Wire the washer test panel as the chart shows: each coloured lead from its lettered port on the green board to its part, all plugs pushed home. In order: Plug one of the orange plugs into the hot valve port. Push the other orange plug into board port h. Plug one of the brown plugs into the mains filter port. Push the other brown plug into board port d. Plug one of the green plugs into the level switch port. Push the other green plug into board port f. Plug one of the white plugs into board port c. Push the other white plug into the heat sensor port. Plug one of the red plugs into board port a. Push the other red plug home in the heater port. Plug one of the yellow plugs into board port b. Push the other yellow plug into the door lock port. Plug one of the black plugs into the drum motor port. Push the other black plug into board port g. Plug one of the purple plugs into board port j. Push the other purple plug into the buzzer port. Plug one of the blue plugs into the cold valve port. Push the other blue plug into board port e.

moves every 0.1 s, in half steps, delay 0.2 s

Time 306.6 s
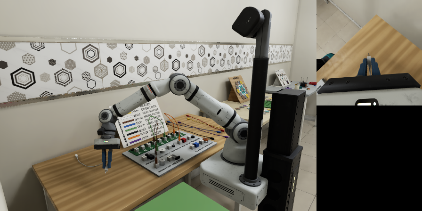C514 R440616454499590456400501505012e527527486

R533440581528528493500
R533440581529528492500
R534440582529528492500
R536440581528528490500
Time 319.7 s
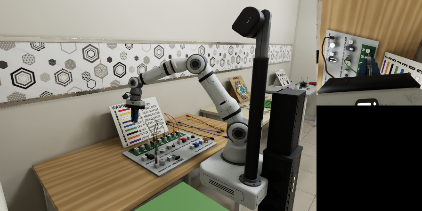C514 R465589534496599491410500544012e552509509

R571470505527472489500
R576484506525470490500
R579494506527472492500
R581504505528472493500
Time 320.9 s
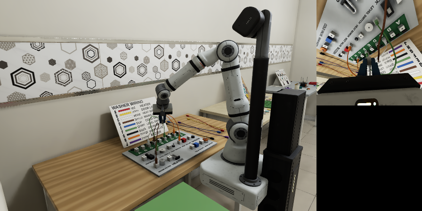C514 R507605538496584554400501491012e581496495

R531590501528484506500
R522578503521488504500
R514566502514492504500
R507546502507496502500
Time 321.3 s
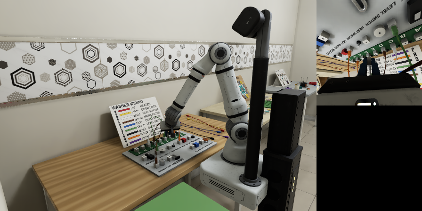C514 R513623538488573567402501481012e569499495

R502526503
R501510502
hold
hold
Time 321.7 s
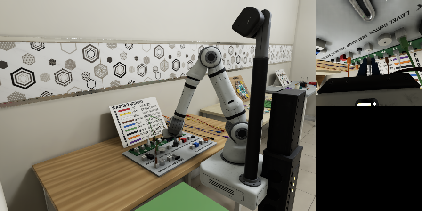C514 R514628539486572568402500480012e562502495

hold
hold
hold
hold
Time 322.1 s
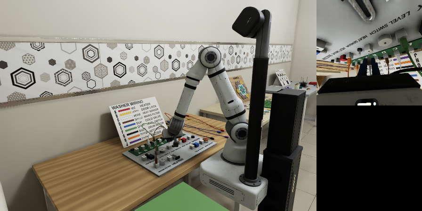C514 R514628538486572568402500480012e562502495

R500502503
R498506504
R498508504
R498510501
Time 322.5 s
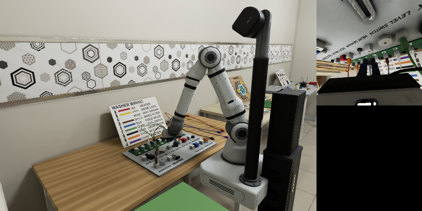C514 R513629539486572568402500480012e561502495

R500510500
R500510500
R500510500
R502510499
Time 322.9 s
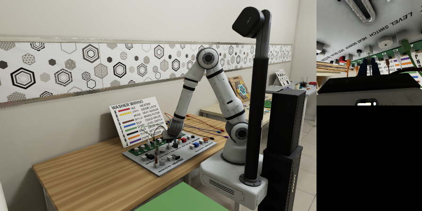C514 R513631539486572568402500480012e559503496

R500514500
R500514503
R498512501
R498514501500500500500
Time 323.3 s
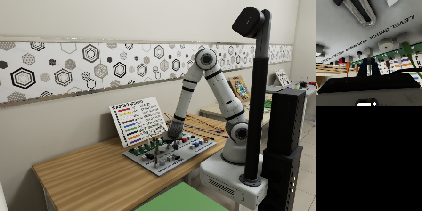C514 R513633539486572569402500480012e557505496

R500516503
R500516503
R500512503
hold
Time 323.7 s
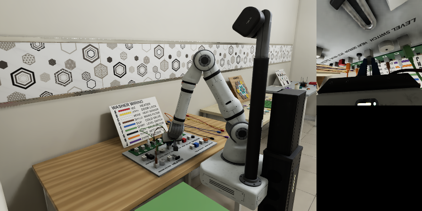C514 R513634539486571569402500480012e555505496

hold
R500502503
R498496501497500500514
R498494501
hold
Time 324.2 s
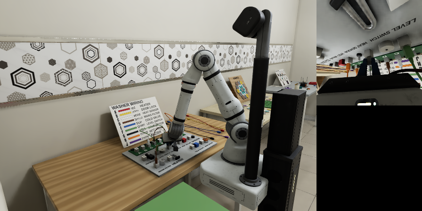C514 R513634539486571569402500480012e555505496

hold
hold
hold
hold
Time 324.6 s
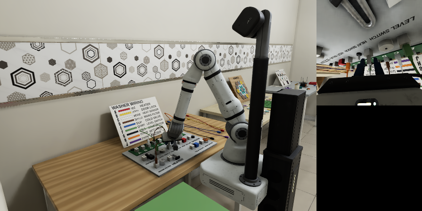C514 R513634539486572568402500480026e556505496

hold
hold
R506468488497498500500
R510436477493496498500
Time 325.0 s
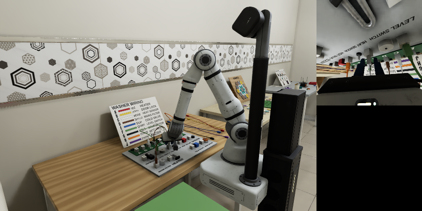C514 R513634539486572568402500480026e556505496

R515412478485492497500
R513412487479488493500
R509418495477486493500
R508426497475486491500
